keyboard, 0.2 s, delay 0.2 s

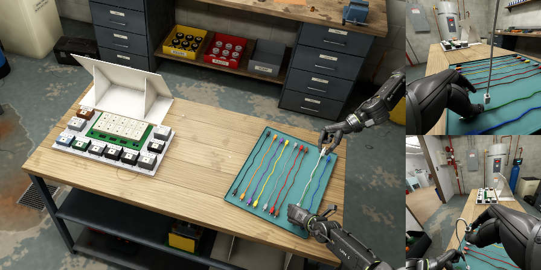R 440 894 755, -33 71 -63, -88 0 47, 2, tips 13 29 105, 13 49 105, 6 37 55, -9 36 48, -18 34 44. L 402 1158 688, 23 78 57, 90 5 -44, 16, tips 13 -19 104, 13 -59 106, 5 -36 63, -8 -34 56, -18 -33 50. Base. Camera 1214, 3 74 67, 100 -5 0

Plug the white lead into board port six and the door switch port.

R> x2 L> d1 f2 w4 x1
